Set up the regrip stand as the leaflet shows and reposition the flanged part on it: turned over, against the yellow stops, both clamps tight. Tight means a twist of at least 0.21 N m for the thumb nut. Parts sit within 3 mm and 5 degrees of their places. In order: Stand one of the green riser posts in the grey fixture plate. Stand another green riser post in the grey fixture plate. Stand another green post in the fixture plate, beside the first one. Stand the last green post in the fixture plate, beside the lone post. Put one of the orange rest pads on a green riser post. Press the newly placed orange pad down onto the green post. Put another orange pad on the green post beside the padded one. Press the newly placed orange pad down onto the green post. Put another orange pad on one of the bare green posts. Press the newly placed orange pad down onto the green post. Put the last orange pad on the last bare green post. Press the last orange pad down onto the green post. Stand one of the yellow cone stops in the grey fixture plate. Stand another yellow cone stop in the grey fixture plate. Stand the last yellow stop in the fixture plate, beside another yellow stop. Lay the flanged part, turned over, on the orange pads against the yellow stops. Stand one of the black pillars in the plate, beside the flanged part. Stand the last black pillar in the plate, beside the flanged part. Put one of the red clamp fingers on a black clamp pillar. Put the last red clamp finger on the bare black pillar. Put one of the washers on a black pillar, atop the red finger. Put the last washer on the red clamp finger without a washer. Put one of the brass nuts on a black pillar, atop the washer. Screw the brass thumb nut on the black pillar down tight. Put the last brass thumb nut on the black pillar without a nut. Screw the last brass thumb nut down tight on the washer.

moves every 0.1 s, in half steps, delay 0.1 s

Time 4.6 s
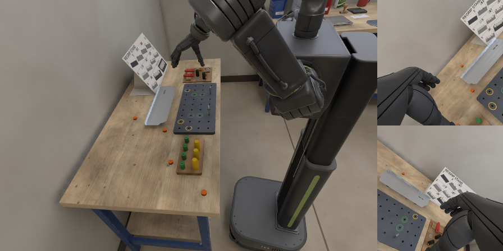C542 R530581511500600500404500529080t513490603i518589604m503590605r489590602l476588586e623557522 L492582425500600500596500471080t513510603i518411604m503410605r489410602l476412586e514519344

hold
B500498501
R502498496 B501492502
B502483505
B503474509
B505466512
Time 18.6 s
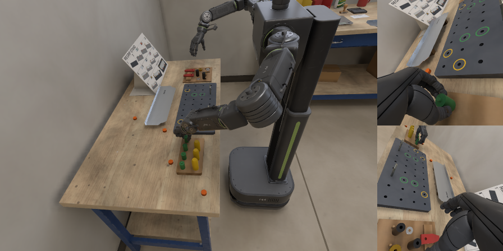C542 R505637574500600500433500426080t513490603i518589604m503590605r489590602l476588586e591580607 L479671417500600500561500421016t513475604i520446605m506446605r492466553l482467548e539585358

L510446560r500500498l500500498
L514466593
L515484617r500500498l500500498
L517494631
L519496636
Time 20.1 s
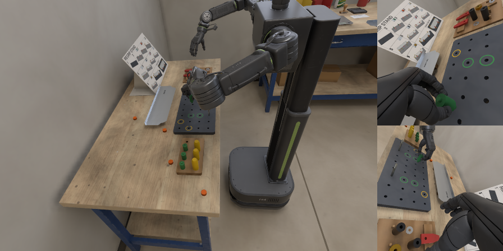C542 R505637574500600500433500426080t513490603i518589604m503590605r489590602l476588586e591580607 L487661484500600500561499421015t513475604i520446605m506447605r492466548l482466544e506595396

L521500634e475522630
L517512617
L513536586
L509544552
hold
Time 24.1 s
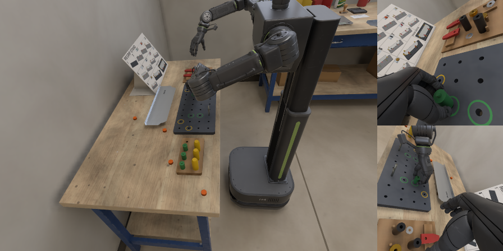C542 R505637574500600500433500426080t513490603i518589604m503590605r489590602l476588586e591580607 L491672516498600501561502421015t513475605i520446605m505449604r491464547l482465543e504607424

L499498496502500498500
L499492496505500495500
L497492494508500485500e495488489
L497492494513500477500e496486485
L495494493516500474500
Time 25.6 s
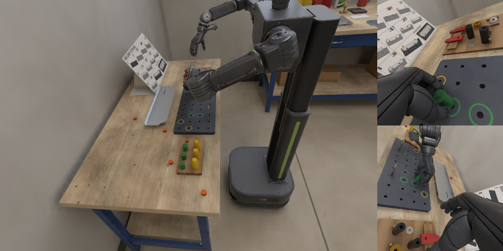C542 R505637574500600500433500426080t513490603i518589604m503590605r489590602l476588586e591580607 L490671515515598511562499421015t513475605i521446605m505449605r491464547l482465543e503605419

L504502499
L504502499
L504502499
L502504498
L502506498
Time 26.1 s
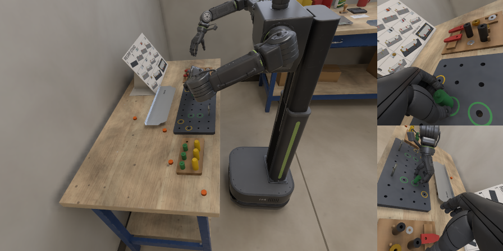C542 R505637575500600500433500426080t513490603i518589604m503590605r489590602l476588586e591580607 L490672515513599509561499421015t513475605i521446605m505449605r491464547l482465543e503606420

L502506498
L502506496
hold
hold
L502500498
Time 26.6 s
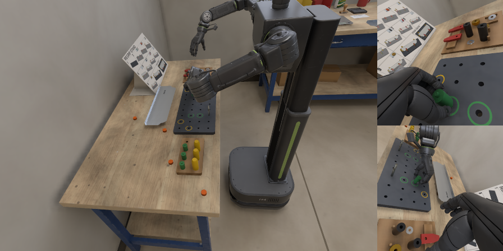C542 R505637574500600500433500426080t513490603i518589604m503590605r489590602l476588586e591580607 L490672515513599510561500421014t513474604i521446605m505449605r491464547l482465543e503606420

L502496498
L502494498499500504500
L502494498501500506500
hold
hold
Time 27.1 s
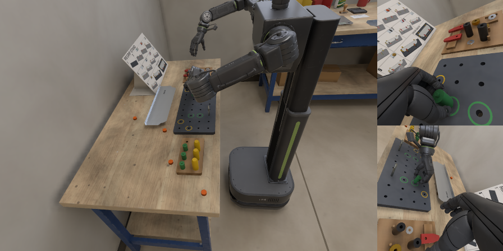C542 R505637575500600500433500426080t513490603i518589604m503590605r489590602l476588586e591580607 L490672515512599509561500421014t513474605i521446605m505449605r491464547l482465543e503606420

L502498498500500502500
hold
hold
hold
L501500496
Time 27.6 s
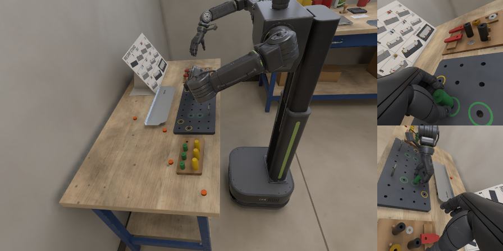C542 R505637575500600500433500426080t513490603i518589604m503590605r489590602l476588586e591580607 L490672515510599510561501421014t513474605i521446605m505449605r491464547l482465543e504607420

hold
L501502496
L502504498
L502504498
L502506498
hold
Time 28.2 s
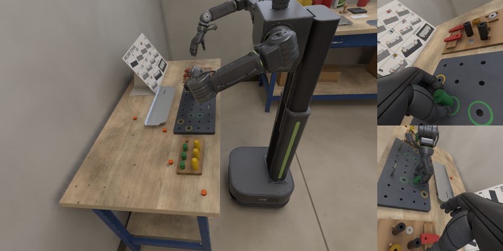C542 R505637574500600500433500426080t513490603i518589604m503590605r489590602l476588586e591580607 L490673515510599510561501421014t513474605i521446605m505449605r491464547l482465543e504607420

hold
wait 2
L502504498
L502510498
L502514498
L502512498
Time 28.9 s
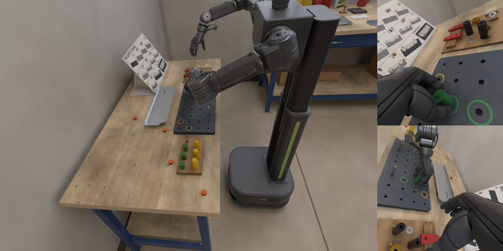C542 R505637574500600500433500426080t513490603i518589604m503590605r489590602l476588586e591580607 L490674515510599510561501421014t513474605i521446605m505449605r491464547l482465543e504608420

L502508496
hold
hold
L500500498
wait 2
Lt501495499i499504499m500501500
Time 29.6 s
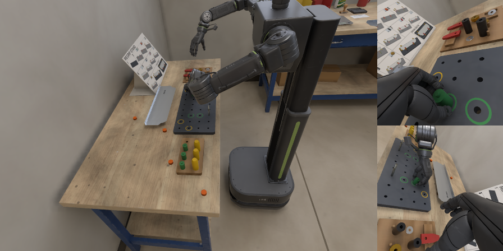C542 R505637575500600500433500426080t513490603i518589604m503590605r489590602l476588586e591580607 L490676515510599510561501421014t513474605i521446605m505449605r491464547l482465543e504609420

Lt499500500i500500501m500500501
Lt500501500i500499500m500499500
Lt500501500i500498500m500498500
Lt500502500m500497500
Lt500503500i500497500m500496500
Lt500509499i500493499m500489500r500502502l500501503
Lm500487500r500502503l500501502
Lt500505500i499496500m500488500r500501505l501502505
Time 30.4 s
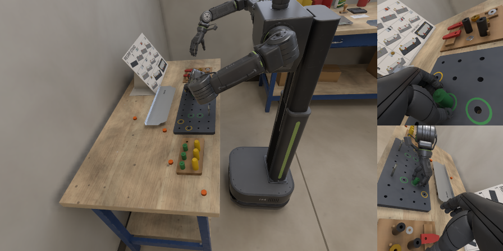C542 R505637574500600500433500426080t513490603i518589604m503590605r489590602l476588586e591580607 L490676515510599510561501421025t513480605i521441606m505444605r491464548l482465543e504609420

Lr500501504l500500503
Lm501496500
Lm501499501r500500502l500500501
L502480498m501501501l500500501
L502446498t500498500i500501500m500499501r500500502l501501502
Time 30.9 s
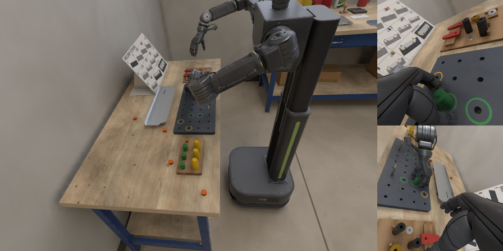C542 R505637574500600500433500426080t513490603i518589604m503590605r489590602l476588586e591580607 L490676515510599510561501421038t513485605i520437606m506432605r491466553l481466548e504609420

L500420482t500494499i500503499m499502499l501501501e483448476
L498414453500500502500t499500500i500500499m499505500
L492430418498500502500i500499500m500505500r500500501l500500501
L490458388498500502500t500503500l500500501
L487480367496500501500
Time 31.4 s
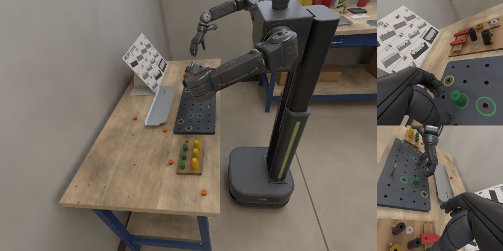C542 R505637575500600500433500426080t513490603i518589604m503590605r489590602l476588586e591580607 L489662507509599509561502421034t512483605i520437605m505436605r491466555l482467550e502601413

L486494357496500503500e534468381
L487500355e541466386
L487502355496500503500e549464389
L487502355e556462392
L487502353496500503500
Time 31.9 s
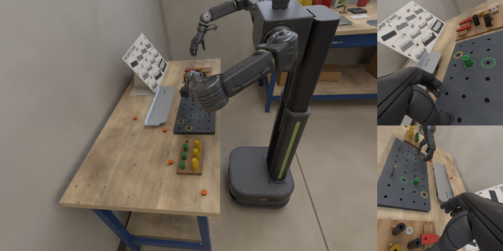C542 R505637574500600500433500426080t513490603i518589604m503590605r489590602l476588586e591580607 L486661479506600507561502421035t513484604i520437605m505437605r491466556l482467550e509594389

L485502353
L485504353496500503500
L485502353496500503500
L487502355496500503500
L487502355496500503500
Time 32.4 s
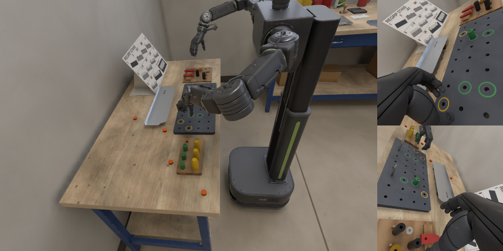C542 R505637574500600500433500426080t513490603i518589604m503590605r489590602l476588586e591580607 L482661449504600504561501421035t513484604i520437605m505437605r491466556l482467550e524587369

L487502355e573476447
L485502355496500503500e573482453
L485502355496500503500e568486460
L486502363496500503500e563496468
L488500377496500503500
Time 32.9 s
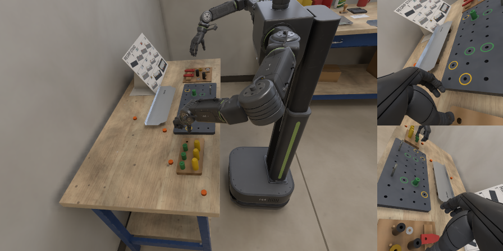C542 R505637574500600500433500426080t513490603i518589604m503590605r489590602l476588586e591580607 L479662419501600502561501421035t513484604i520437605m505437605r491466556l482467550e539583358

L492500408
L497500445
hold
hold
hold
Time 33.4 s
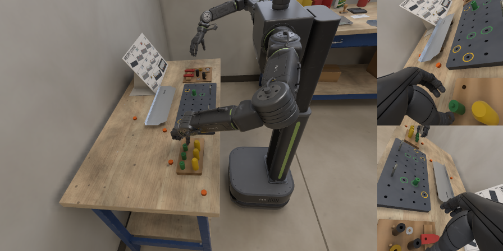C542 R505637574500600500433500426080t513490603i518589604m503590605r489590602l476588586e591580607 L477662405500600500561500421035t513484604i520437605m505437605r491466556l482467550e547583354

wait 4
L502498502
hold
hold
hold
L504524502
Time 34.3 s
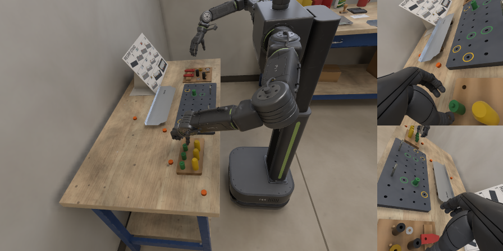C542 R505637574500600500433500426080t513490603i518589604m503590605r489590602l476588586e591580607 L477662405500600500561500421035t513484604i520437605m505437605r491466556l482467550e547583354

L504546502
L504558502
L502554500
L502536500
hold
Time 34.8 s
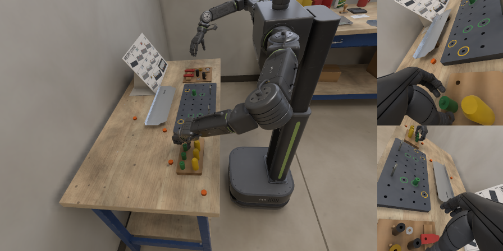C542 R505637574500600500433500426080t513490603i518589604m503590605r489590602l476588586e591580607 L477670405501600500561500421035t513484604i520437605m505437605r491466556l482467550e544585356

hold
hold
L502500498
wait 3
Lt500495500i500505500m500505500
hold
Li500505500m500505500
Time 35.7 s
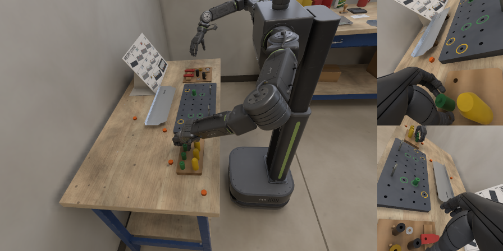C542 R505637574500600500433500426080t513490603i518589604m503590605r489590602l476588586e591580607 L477672405500600500561500421033t513483604i520438605m505438605r491466556l482467550e543586356

Lt500496500i500505500m500505500
Li500505500m500505500
Lt500497500i500505500m500505500
Lt500496500i500505500m500505500
Li500506500m500501500
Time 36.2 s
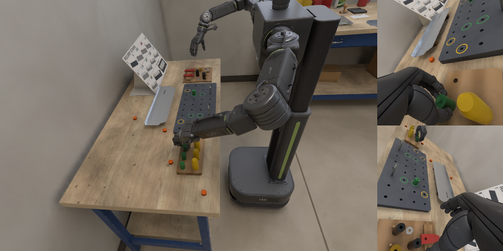C542 R505637574500600500433500426080t513490603i518589604m503590605r489590602l476588586e591580607 L477672405500600500561500421019t513478604i520446606m505446606r491466556l482467550e543586356

Lt500497499i500502499m500502499
Lt500493498i499503498m500504498r500500498l500500498
Lt501491498i499503498l501500498
Lr500500497
L502484500t501491498i499505499m499505498l501500498
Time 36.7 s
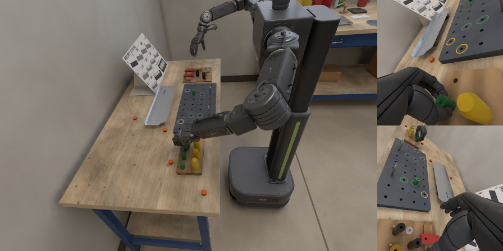C542 R505637574500600500433500426080t513490603i518589604m503590605r489590602l476588586e591580607 L477672405500600500561500421016t513476604i520448605m506447605r491466554l482467549e543586356

L502460500r500500498
L505440511r500500498l500500498
L508434531
L516446561t500491497r500500498l500500498
L524466594t500490497i499506498m500505498r500500498e477488509
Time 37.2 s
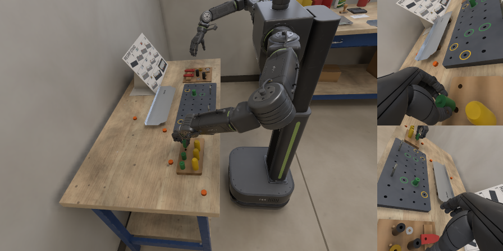C542 R505637574500600500433500426080t513490603i518589604m503590605r489590602l476588586e591580607 L478665407500600500561500421016t513476604i520448605m505448605r492467551l482467546e546584355

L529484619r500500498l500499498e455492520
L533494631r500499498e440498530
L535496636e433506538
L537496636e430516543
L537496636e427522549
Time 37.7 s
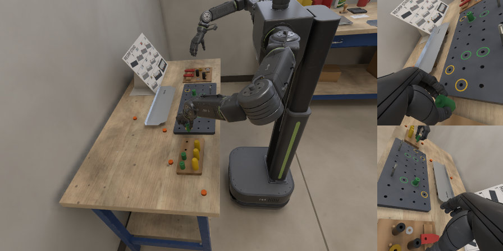C542 R505637574500600500433500426080t513490603i518589604m503590605r489590602l476588586e590580607 L483661429501600499561499421015t512476604i520448605m505448605r492466548l482466544e537583359

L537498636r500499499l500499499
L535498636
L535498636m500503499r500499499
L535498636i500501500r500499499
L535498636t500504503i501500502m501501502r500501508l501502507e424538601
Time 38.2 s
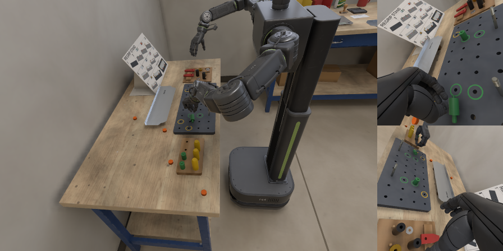C542 R505637574500600500433500426080t513490603i518589604m503590605r489590602l476588586e591580607 L490661457501600499561499421001t513467602i519454603m505453603r492465547l482465543e522589371

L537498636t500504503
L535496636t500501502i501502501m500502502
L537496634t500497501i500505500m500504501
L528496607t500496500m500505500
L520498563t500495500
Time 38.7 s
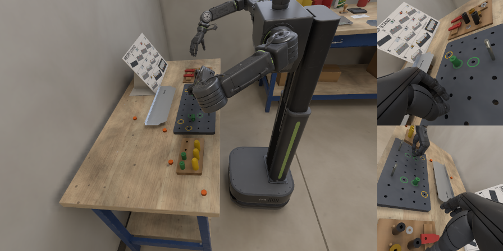C542 R505637574500600500433500426080t513490603i518589604m503590605r489590602l476588586e591580607 L496661485501600499561499421001t513469604i520455606m505455606r492466555l482467550e508597394

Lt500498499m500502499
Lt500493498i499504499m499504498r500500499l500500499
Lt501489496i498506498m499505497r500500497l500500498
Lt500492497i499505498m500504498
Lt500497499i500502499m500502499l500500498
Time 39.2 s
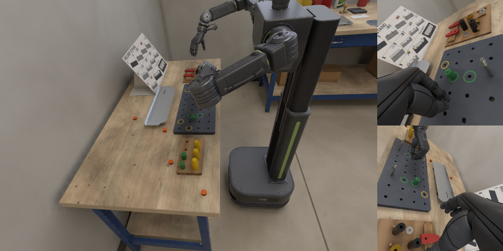C542 R505637574500600500433500426080t513490603i518589604m503590605r489590602l476588586e591580607 L499660493500600500561500421000t513465604i520458605m505459605r492466554l482467549e505600401

L499500490496492503500t500499500i500501500m500499500r500500499
L492502469485476508500t500506501i501492502m500492501r500500501l501500500
L485506448472458513500t500515501i500483501m500483501r500500502l500500501
L481508431463444517500t500519500i501481500m500480500e483478536
L480512425457434519500i500486499r500500502l500500501e462418576
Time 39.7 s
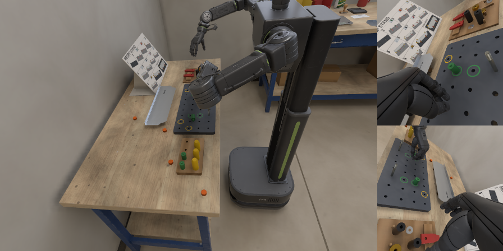C542 R505637575500600500433500426080t513490603i518589604m503590605r489590602l476588586e591580607 L498661491498600495567498426000t513468605i521455606m505454605r492466553l482467547e505600402

L474512420453430522500i499492499l500500501e451350627
L467510413451428524500l500500501e464320667
L462508406448426526500l500500501e489336678
L460504408450428526500e511380665
L464500417454434524500e522424640
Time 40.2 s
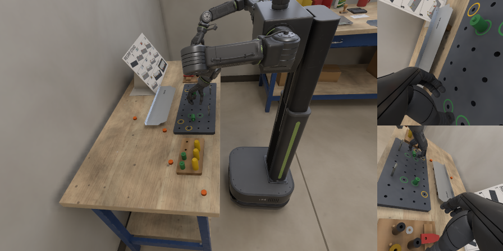C542 R505637575500600500433500426080t513490603i518589604m503590605r489590602l476588586e591580607 L493665473496592461595491469035t513485604i520437605m505437605r492466555l482467549e498576425

L472498436465448520500e523460606
L483498459e516482565
hold
hold
hold
